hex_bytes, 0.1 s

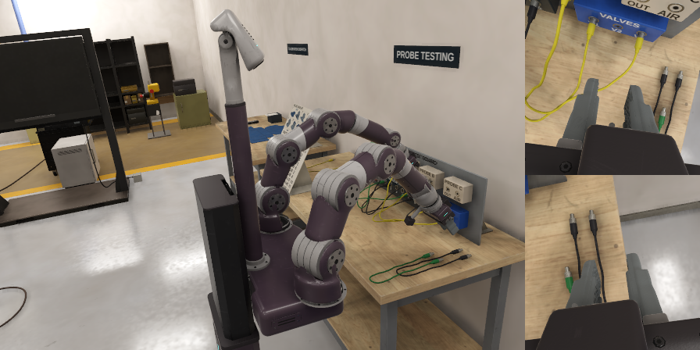R 559 686 1147, 57 80 17, 30 0 -96, 28. L 521 597 1373, 51 84 21, 38 0 -92, 28. Base. Camera 867, -4 35 93, 99 10 0

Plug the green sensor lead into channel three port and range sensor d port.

73D78589380D8287FEB14800800800800800800B33800800800
